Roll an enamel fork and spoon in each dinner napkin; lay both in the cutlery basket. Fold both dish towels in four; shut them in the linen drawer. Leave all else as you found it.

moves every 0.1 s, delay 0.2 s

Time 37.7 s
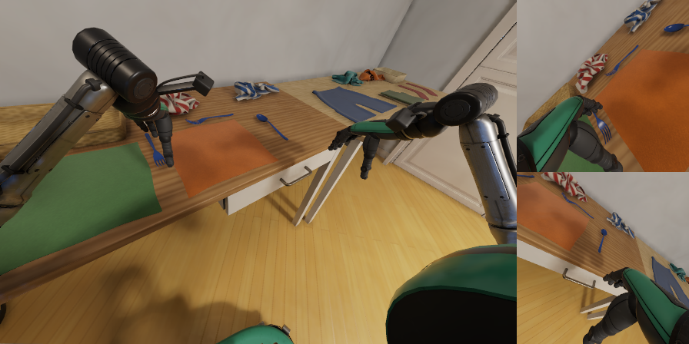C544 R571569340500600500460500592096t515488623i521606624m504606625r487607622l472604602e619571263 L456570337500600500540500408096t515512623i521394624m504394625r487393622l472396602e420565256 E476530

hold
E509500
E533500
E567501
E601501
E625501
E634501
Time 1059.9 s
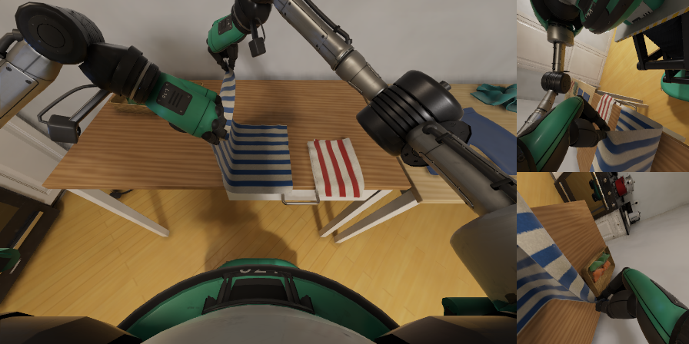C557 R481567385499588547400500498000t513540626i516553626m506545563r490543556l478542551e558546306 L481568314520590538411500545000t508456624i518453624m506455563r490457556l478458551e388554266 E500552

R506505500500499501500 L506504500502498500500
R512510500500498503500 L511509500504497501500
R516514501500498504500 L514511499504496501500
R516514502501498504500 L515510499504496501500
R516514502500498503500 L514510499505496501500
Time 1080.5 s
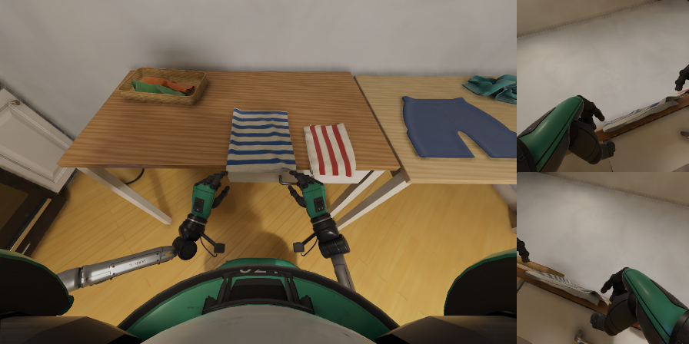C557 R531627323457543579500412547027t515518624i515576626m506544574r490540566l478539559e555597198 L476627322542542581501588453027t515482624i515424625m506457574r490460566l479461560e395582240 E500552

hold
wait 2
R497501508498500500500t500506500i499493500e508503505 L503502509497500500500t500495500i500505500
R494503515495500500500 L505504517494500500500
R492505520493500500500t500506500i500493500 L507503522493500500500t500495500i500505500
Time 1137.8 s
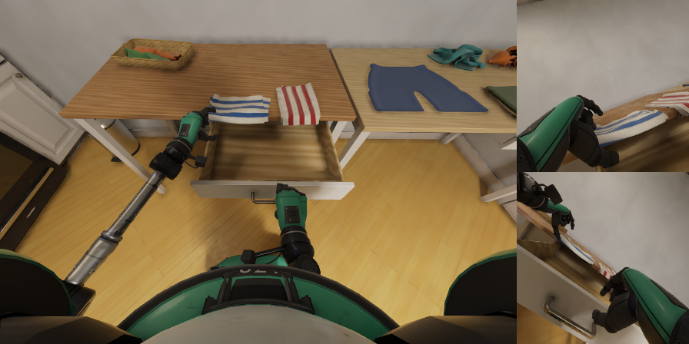C558 R519620305497579562499438579019t515523624i515571625m506543574r490540566l478540559e574590189 L464608365542558570501576436050t515497625i515409626m507456574r490460566l478461559e414597238 E500552

R497486528501494508500 L501501504t500490500i500510500m500500498r500500498l501500498
R497488533501492510500 L501502504501499500500t500499500i500499500m501500500r500500501l501500500
R496491537501490512500 L502502506502500500500i500497500r500500501
R495493539501490512500 L501503507502500501500m500500501
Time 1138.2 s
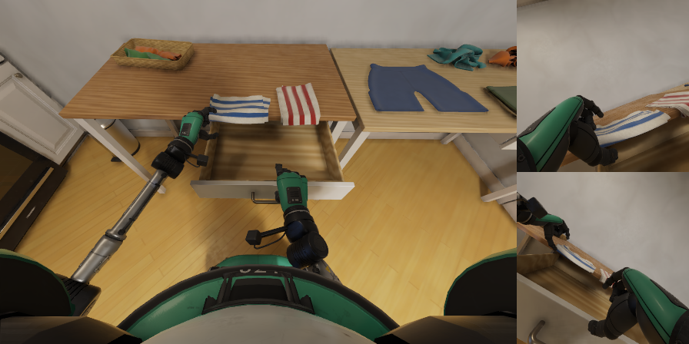C558 R517615315486577562499437578044t515507624i515588625m506543574r490540566l478540559e575594196 L465608367541558571501577436038t515490625i515417626m506456573r490460565l479461559e416598239 E500552

R495493539501490513500 L501504507502499501500
R494493538500490513500 L502503506502499500500
R493494538500490512500 L502503506
R492496538501490511500 L501503506502500500500
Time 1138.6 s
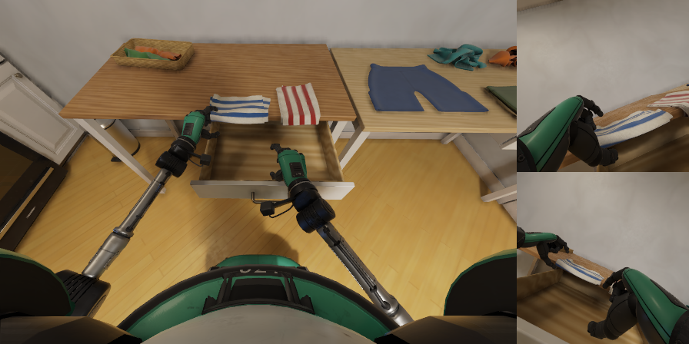C558 R514611331464572559499436577045t515506624i515588625m506543574r490540566l478540559e582600214 L465610369540556572501579438045t515494625i515412626m506456574r490460566l479461559e419599240 E500552

R491500537504493508500 L500504507502499501500
R490504536506497504500 L500504508502499501500
R489506536508499502500 L501504509502499501500
R489507538509499501500 L501505509
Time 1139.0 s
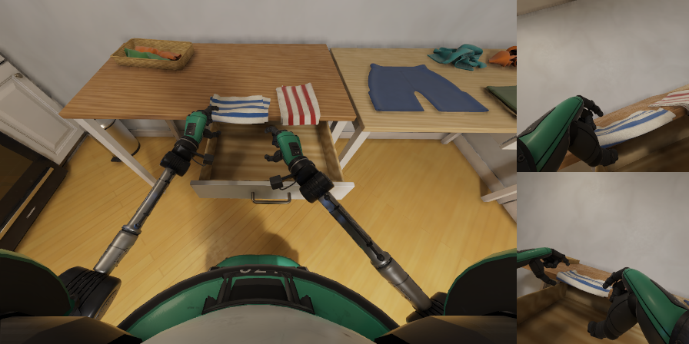C559 R510610346449565556499434575045t515506624i515588625m506543574r490540566l478540559e586601232 L466611372539554574501580440045t515494625i515412626m506456574r490460566l479461559e423600242 E500552

R488509537509500500500 L501506509502499500500
R488510537508500500500 L501506508502499500500
R488510536508499500500 L501506509502499501500
R489509536508499501500 L501505509502499501500
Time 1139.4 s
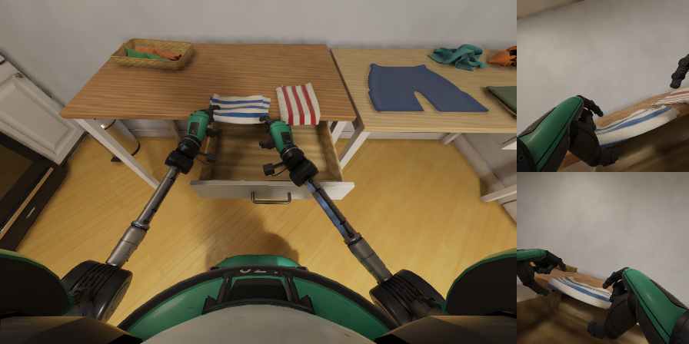C558 R505613362448557563499425566045t515506624i515588625m506543574r490540566l478540559e574604242 L466614376538553576501582443045t515494625i515412626m506456574r490460566l479461559e427601245 E500552

R488511536508500501500 L501505510502499501500
R488510534508500500500 L501505509502499500500
R491506521505500500500 L501503506
R496502508
